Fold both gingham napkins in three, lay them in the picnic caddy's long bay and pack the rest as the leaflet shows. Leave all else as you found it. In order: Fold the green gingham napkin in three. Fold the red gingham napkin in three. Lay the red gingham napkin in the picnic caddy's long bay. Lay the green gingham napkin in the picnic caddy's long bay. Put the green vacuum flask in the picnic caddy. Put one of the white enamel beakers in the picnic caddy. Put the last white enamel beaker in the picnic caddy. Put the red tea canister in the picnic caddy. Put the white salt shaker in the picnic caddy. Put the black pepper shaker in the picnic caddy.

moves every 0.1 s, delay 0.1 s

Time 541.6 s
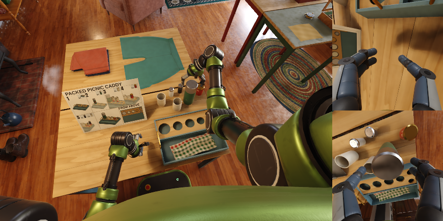C562 R541693397500600500600500502098t500442646i512557647m488557647e554641311 L463722313511587548525545414048t500533646i512469647m488468647e442654216

R501510499
hold
hold
hold
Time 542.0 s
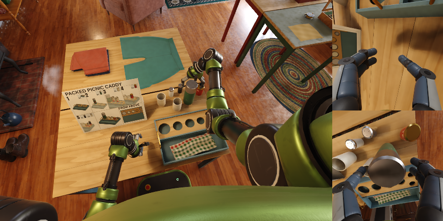C562 R542696397500600500600500502098t500442646i512557647m488557647e554641311 L463722313511587549525545414048t500533646i512469647m488468647e442654216

hold
hold
hold
R499499498
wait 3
Rt500505500i500496500m500496500
hold
Ri500496500m500495500
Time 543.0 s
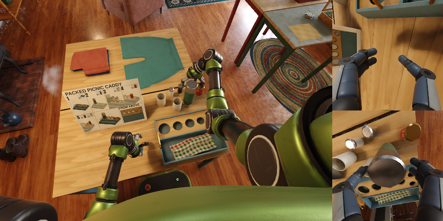C562 R541696397500600500600500502092t500445646i512555647m488555647e554641311 L463722313511587548525545414048t500533646i512469647m488468647e442654216

Rt500505500i500495500m500495500
Rm500495500
Rt500505500i500495500m500495500
Rt500505500i500495500m500495500
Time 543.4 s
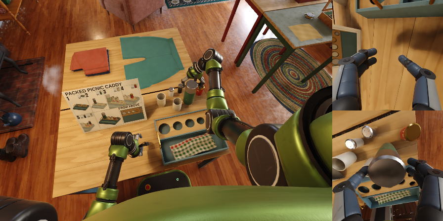C562 R541696397500600500600500502082t500450646i512550647m488549647e554641311 L463722313511587549525545414048t500533646i512469647m488468647e442654216

Rt500505500i500495500m500495500
Rt500505500i500495500m500495500
Rt500505500i500495500m500495500
Rt500499500i500495500m500495500
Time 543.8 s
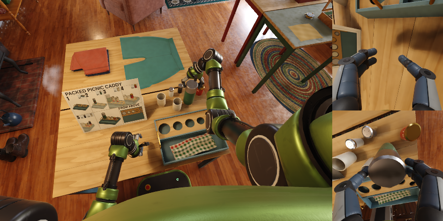C562 R541696397500600500600500502071t500455646i512544647m488543647e554641311 L463722313511587549525545414048t500533646i512469647m488468647e442654216

Ri500495500m500495500
Ri500495500m500501500
Ri500499500m500499500
Rt500510499i500494499m500493499
R499498498t500519498i500488499m500486499
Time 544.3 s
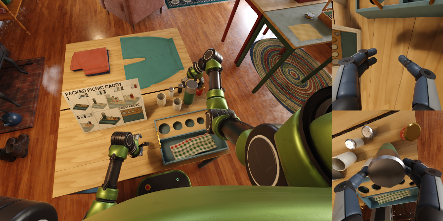C562 R541696397500600500600500502068t500455645i512540647m488540646e554641311 L463722313511587548525545414048t500533646i512469647m488468647e442654216

R499497498t500524496i500483497m500482497
R499492498
R499484498t500524496i500480497m500480497
R500472499
R500463499
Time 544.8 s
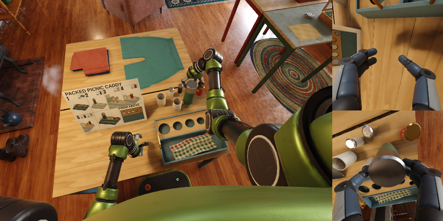C562 R541694396500600500600500502066t500457645i512540647m488540647e554641310 L463722313511587548525545414048t500533646i512469647m488468647e442654215

R500460499
R500465499
R500476498
hold
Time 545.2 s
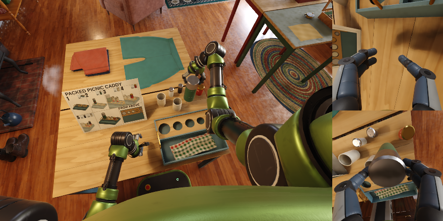C562 R541683397500600500600500502066t500457645i512540647m488540647e554640312 L463722313511587548525545414048t500533646i512469647m488468647e442654216

hold
hold
hold
R506487490500501500500
